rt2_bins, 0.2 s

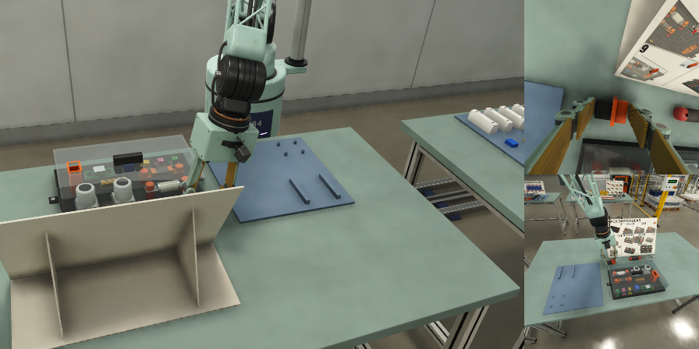R 747 -401 837, 2 -21 -98, 9 -97 21, 68. Base. Camera 1671 -719 1617, -74 37 -56, 38 92 10

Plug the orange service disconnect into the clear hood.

0 128 128 128 128 128 128 151 128 128 128
